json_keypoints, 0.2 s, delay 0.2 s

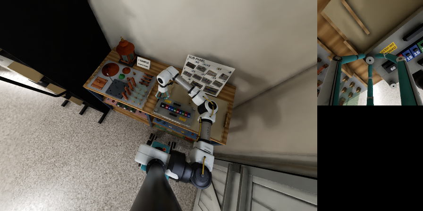R 522 148 92, 0 1 -100, -95 -32 0, 37, tips 0 -25 200, 22 13 200, -22 13 199. Base. Camera 91 18 989, 35 13 -93, 36 -93 0
{"arm": {"points": [522.5, 147.3, 211.5, 549.1, 157.0, 91.5, 494.7, 138.9, 91.6], "thumb": [0.0, -24.8, 199.8], "index": [21.5, 13.2, 199.7], "middle": [-21.5, 12.9, 199.1]}, "base": [0.0, 0.0, 0.000]}

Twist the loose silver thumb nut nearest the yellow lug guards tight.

{"arm": {"points": [523.0, 148.6, 211.2, 526.8, 177.0, 91.1, 516.9, 119.9, 91.2], "thumb": [0.0, -25.8, 199.8], "index": [21.4, 13.1, 199.8], "middle": [-22.2, 12.9, 199.9]}, "base": [0.0, 0.1, 0.000]}
